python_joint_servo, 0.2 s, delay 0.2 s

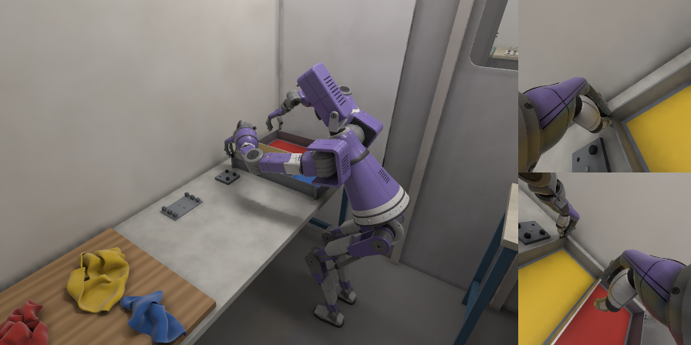R joints 147 55 -103 110 79 -65 48, 563 -180 992, 0 0 -100, 98 20 0, 39, tips 15 20 125, 21 74 126, 4 74 126, -13 75 122. L joints 111 17 -69 69 46 -75 46, 699 43 891, 0 0 -100, -100 4 0, 8, tips 14 -37 124, 21 -56 125, 3 -64 127, -13 -52 122. Torso joints 328. Base. Camera -372 1278 1760, 50 -69 -52, -82 -57 -2
right.servo_j([2.573, 0.954, -1.801, 1.919, 1.375, -1.140, 0.839])
right.gripper.move(0.039)
right.move_thumb(0.015, 0.020, 0.125)
right.move_index(0.021, 0.074, 0.126)
right.move_middle(0.004, 0.074, 0.126)
right.move_ring(-0.013, 0.075, 0.122)
left.servo_j([1.934, 0.289, -1.205, 1.200, 0.800, -1.313, 0.811])
left.gripper.move(0.008)
left.move_thumb(0.014, -0.037, 0.124)
left.move_index(0.021, -0.056, 0.125)
left.move_middle(0.003, -0.064, 0.127)
left.move_ring(-0.013, -0.052, 0.122)
torso.move(0.328)
base.move(0.000, 0.000, 0.000)

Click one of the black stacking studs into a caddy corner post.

right.servo_j([2.572, 0.954, -1.801, 1.918, 1.375, -1.140, 0.838])
right.move_middle(0.004, 0.075, 0.126)
right.move_ring(-0.013, 0.074, 0.122)
left.servo_j([1.919, 0.288, -1.209, 1.200, 0.791, -1.303, 0.817])
left.gripper.move(0.000)
left.move_thumb(0.017, -0.060, 0.115)
left.move_index(0.020, -0.043, 0.120)
left.move_middle(0.004, -0.049, 0.121)
